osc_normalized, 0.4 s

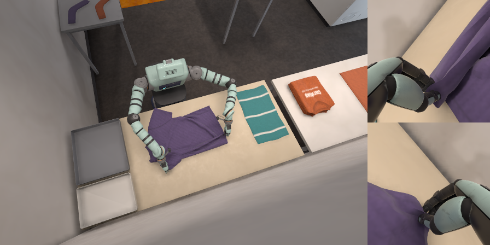R 786 -217 29, 9 0 -100, 100 2 9, 0, tips 14 37 102, 17 49 105, 4 47 103. L 661 326 46, 9 -1 -100, -99 9 -9, 0, tips 16 -36 103, 19 -48 106, 7 -45 105. Base. Camera 937 -164 1430, -32 13 -94, 30 95 3

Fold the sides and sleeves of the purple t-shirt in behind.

[0.107, 0.040, 0.288, 0.012, -0.175, 0.072, 1.00, 0.000, 0.000, 0.000, 0.003, -0.008, -0.003, 0.000, 0.000, 0.000, 0.000, 0.000, 0.000, 0.000, 0.000, 0.000, 1.00, 0.000, 0.000, 0.000, 0.000, 0.000, 0.000, 0.000, 0.000, 0.000, 0.000, 0.000, 0.000]
